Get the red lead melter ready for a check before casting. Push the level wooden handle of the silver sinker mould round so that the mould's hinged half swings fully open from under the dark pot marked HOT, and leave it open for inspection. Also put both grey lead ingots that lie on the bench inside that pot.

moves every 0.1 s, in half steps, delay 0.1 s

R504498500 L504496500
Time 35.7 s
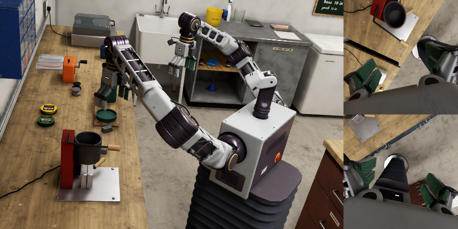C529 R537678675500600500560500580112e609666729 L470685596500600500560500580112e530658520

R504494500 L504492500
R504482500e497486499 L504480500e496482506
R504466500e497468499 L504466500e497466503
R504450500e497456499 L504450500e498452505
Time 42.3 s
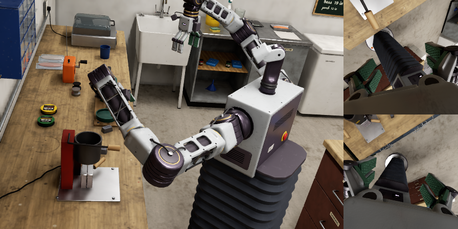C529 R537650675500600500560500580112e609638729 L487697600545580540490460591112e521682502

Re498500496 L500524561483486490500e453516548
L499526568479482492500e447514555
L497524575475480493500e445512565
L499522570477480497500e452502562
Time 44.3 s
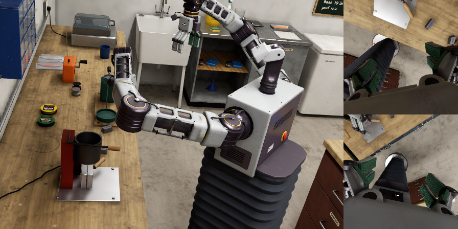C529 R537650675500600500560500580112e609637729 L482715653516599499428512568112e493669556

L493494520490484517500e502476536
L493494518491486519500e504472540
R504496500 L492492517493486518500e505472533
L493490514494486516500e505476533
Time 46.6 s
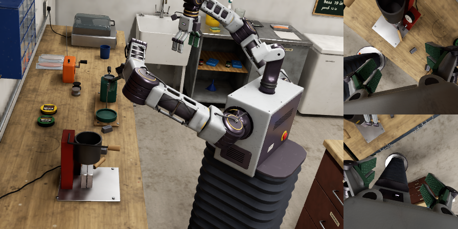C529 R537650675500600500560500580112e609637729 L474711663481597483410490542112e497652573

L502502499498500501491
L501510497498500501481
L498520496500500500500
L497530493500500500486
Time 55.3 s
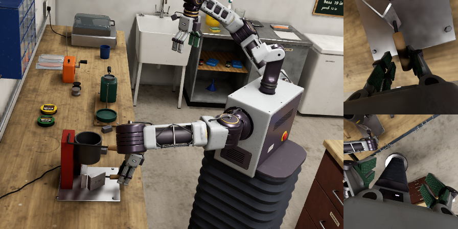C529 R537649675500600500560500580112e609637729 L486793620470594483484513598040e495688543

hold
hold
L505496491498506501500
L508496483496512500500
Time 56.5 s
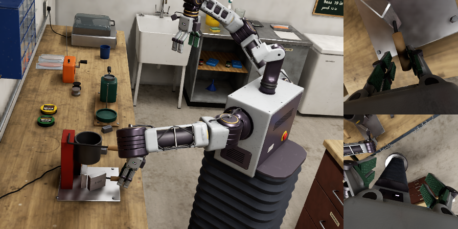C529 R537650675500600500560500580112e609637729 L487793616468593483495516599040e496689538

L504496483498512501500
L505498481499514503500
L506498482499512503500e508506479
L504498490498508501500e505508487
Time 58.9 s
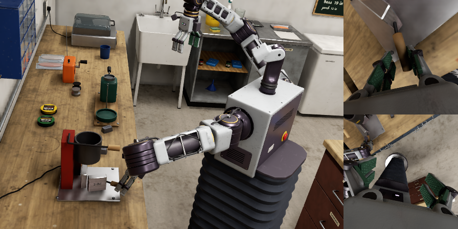C529 R537649674500600500560500580112e609637729 L488793603460591490525521595040e505691521

hold
hold
L502496490500506500500
L503496481498512501500
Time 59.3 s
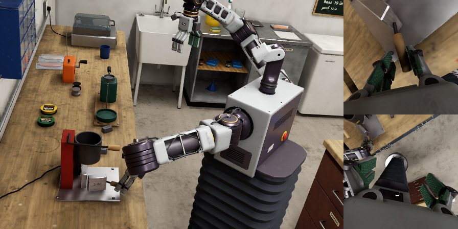C529 R537650675500600500560500580112e609638729 L488793603460591490525521594040e505691521

L502496480499514503500e519506474
L501496482499514503500e518506477
Le511504485
L501496497
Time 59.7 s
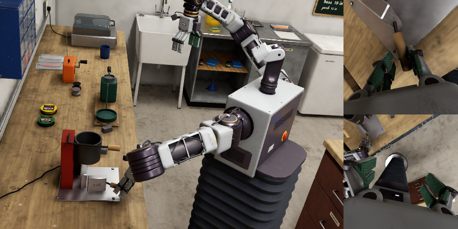C529 R537649675500600500560500580112e609637729 L488793599458591493534522591040e509691515

hold
hold
hold
hold
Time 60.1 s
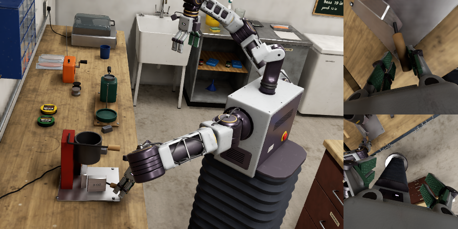C529 R537650675500600500560500580112e609638729 L487793599458591493534523591040e509692514

L501498491499506503500
L500496485499512503500
L498496481499514503500
L497496482500514500500
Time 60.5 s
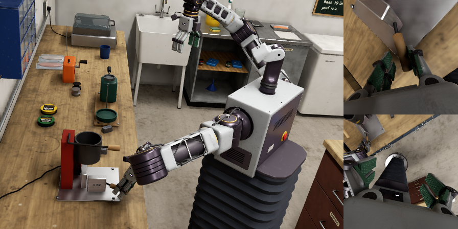C529 R537650675500600500560500580112e609638729 L487793597457590495538523589040e511692512

L498498490500508500500
hold
hold
hold
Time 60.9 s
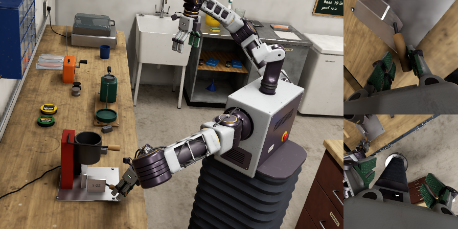C529 R537649675500600500560500580112e609638729 L486793595456590497544524587040e514691509

hold
L504496498
L502496495500504500500
L501496491500508500500
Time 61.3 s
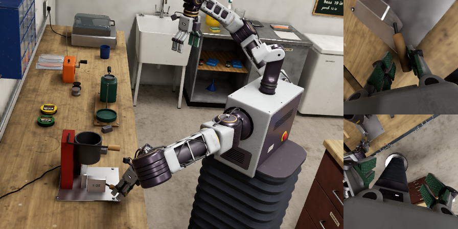C529 R537650675500600500560500580112e609638729 L486793595456590497544524587040e514691509

L498496486500510500500
L497498484501510502500
L497498488501508502500
L499496494500506500500
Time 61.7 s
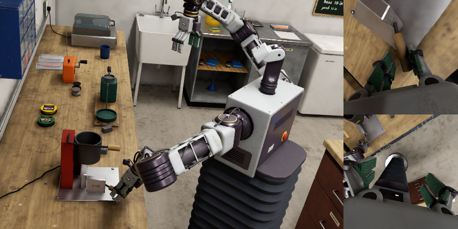C529 R537649675500600500560500580112e609638729 L485793592456590501549523584040e518691505

hold
L500496496
hold
hold
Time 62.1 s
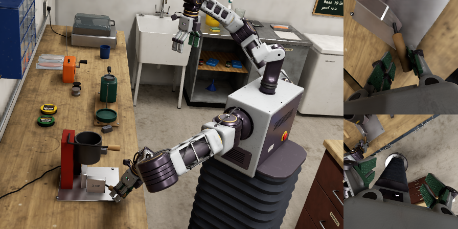C529 R537650675500600500560500580112e609638729 L485793592456590502552523582041e519690504

L499496492500502500500
L498496490500504500500
L497496488498504501500
L496494486
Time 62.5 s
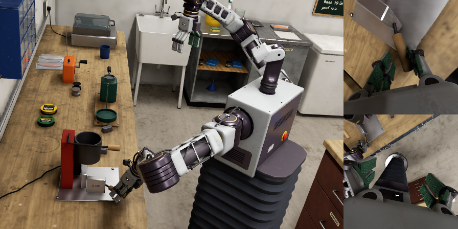C529 R537650675500600500560500580112e609638729 L485793592457590504553522582043e520690503

hold
L497494488498502501507
hold
hold
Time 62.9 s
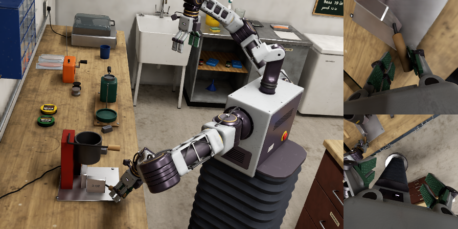C529 R537650675500600500560500580112e609637729 L485793592456590504554522581044e520690502

hold
hold
L503496497496496500500
L509494507496490500500
L514486513498492501500
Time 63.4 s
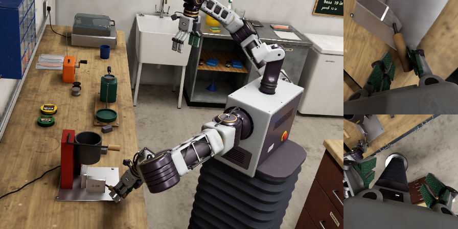C529 R537649675500600500560500580112e609637729 L485793592456590503552523582042e520690503

L520476516500494500500
L524462511
L526454511
L525454509
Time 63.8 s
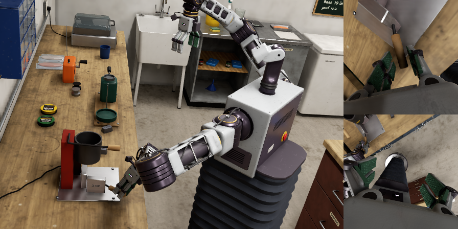C529 R537650675500600500560500580112e609638729 L488788594456590500548523584040e518690504

R504498498 L522460501
L514476498
hold
hold
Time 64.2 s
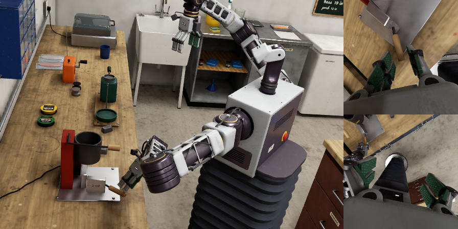C529 R537650675500600500560500580112e609638729 L492781595456590500548523584040e521690502

hold
R505496502 L506490504
L511484506
L513480514
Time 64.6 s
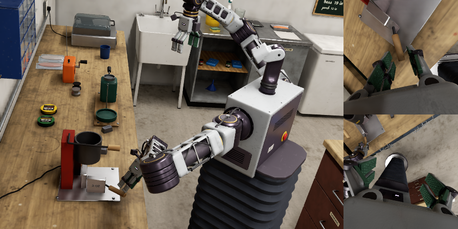C529 R537650675500600500560500580112e609638729 L492780595456590500548524584040e520690502

L511478521502498499500
L509480531501496497500
L508482538501496497500
L506484545500496496500e455494547
